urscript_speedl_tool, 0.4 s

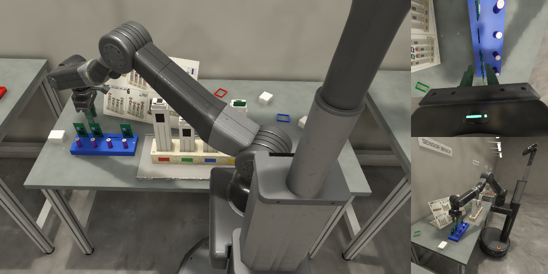R -431 791 868, 0 100 0, -1 0 -100, 28. Base. Camera 926, 1 72 70, 100 -2 0

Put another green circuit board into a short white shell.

speedl(in_tool([0.002, 0.003, 0.005, 0.00, 0.00, 0.00]), a=5)
rq_move(191)
set_base([0.000, 0.000, 0.000])
